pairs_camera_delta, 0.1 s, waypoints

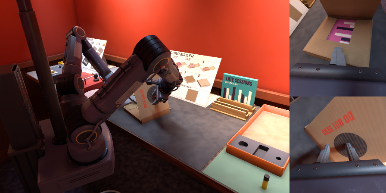R 52 11 1120, -34 43 84, 0 -89 45, 46. L -53 29 1278, 74 64 -19, -61 54 -57, 0. Base. Camera 623, -6 -90 -43

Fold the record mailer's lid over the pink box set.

R: position x=+13 y=+49 z=+12 rotation rx=+8.7 ry=-8.0 rz=-14.0 grip=+54 | L: position x=+0 y=+5 z=+3 rotation rx=+0.3 ry=-0.4 rz=+0.7 | base forward=+1 left=+0 turn_left=+0.0
